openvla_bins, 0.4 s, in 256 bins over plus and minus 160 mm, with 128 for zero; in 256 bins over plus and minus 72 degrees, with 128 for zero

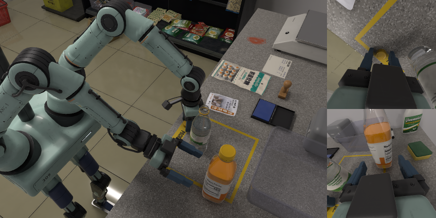R 88 175 781, 88 47 1, -36 69 -63, 94. L 93 54 998, 0 66 75, 14 74 -66, 46. Camera 793, 0 -67 -75

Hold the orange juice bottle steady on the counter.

128 128 128 128 129 128 255 128 128 128 128 128 128 147
